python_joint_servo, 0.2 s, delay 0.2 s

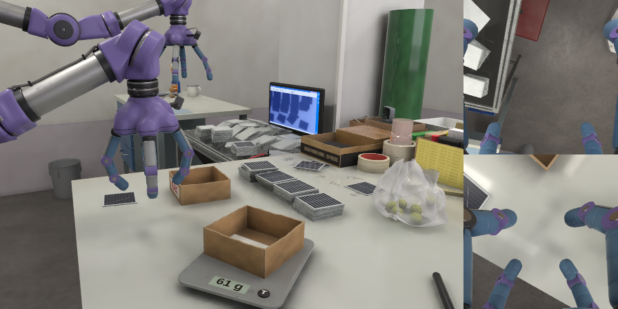R joints 19 20 97 88 -150 161, 563 -359 93, 3 8 -100, -8 -99 -8, 90, tips 0 -55 178, 55 0 179, 0 54 179, -55 0 179. L joints 66 4 44 58 -143 123, 778 305 259, 0 0 -100, -35 -94 0, 195, tips 0 110 179, 110 0 179, 0 -110 179, -110 0 179. Camera 464 -1159 361, 32 91 -26, 94 -33 0
right.servo_j([0.326, 0.348, 1.696, 1.529, -2.620, 2.815])
right.gripper.move(0.090)
right.move_thumb(0.000, -0.055, 0.178)
right.move_index(0.055, 0.000, 0.179)
right.move_middle(0.000, 0.054, 0.179)
right.move_ring(-0.055, 0.000, 0.179)
left.servo_j([1.156, 0.069, 0.771, 1.011, -2.498, 2.139])
left.gripper.move(0.195)
left.move_thumb(0.000, 0.110, 0.179)
left.move_index(0.110, 0.000, 0.179)
left.move_middle(0.000, -0.110, 0.179)
left.move_ring(-0.110, 0.000, 0.179)

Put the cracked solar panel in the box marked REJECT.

right.servo_j([0.238, 0.073, 1.818, 1.356, -2.781, 2.895])
right.move_middle(0.000, 0.055, 0.179)
left.servo_j([1.155, 0.069, 0.774, 1.012, -2.500, 2.140])
